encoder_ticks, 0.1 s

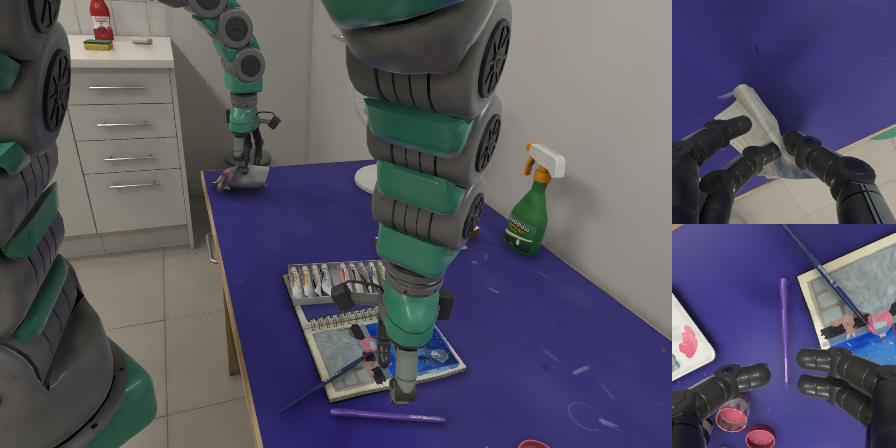R joints 39 5 21 34 -64 15 -33, 340 -473 80, 1 0 -100, 81 59 1, 19, tips 0 -19 129, 12 17 131, -12 18 131. L joints -37 13 26 18 -43 22 44, 657 127 81, 0 1 -100, -92 -40 -1, 12, tips 0 8 147, 12 -35 147, -12 -7 146. Camera -11 -615 498, 71 50 -50, 60 -80 7
2489,2105,2290,2434,1316,2222,1672,19,0,-19,129,12,17,131,-12,18,131,1628,2195,2338,2248,1562,2295,2545,12,0,8,147,12,-35,147,-12,-7,146

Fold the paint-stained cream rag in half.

2490,2105,2290,2434,1316,2222,1672,19,0,-19,129,12,17,131,-12,18,131,1626,2197,2329,2262,1565,2279,2593,11,0,7,146,12,-36,147,-12,-6,146
